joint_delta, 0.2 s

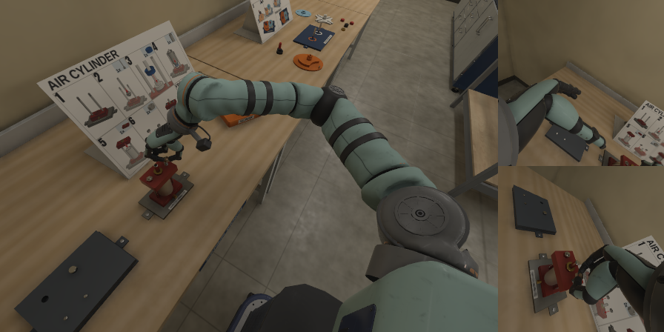R joints 70 65 -49 101 101 -74 33, 560 -184 144, 0 1 -100, 78 62 1, 3, tips 15 27 90, 15 49 91, 5 38 53. L joints 75 73 -26 134 -151 105 -65, 482 153 353, 52 -74 -43, -70 -66 28, 81, tips 13 10 103, 18 -89 104, 3 -89 105. Torso joints 231. Base. Camera 255 17 596, 24 -54 -81, -85 -52 10

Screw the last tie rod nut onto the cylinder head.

R494483505460514508434497t501507497i501494497m500500500 L500500501501500500500500 B500500500
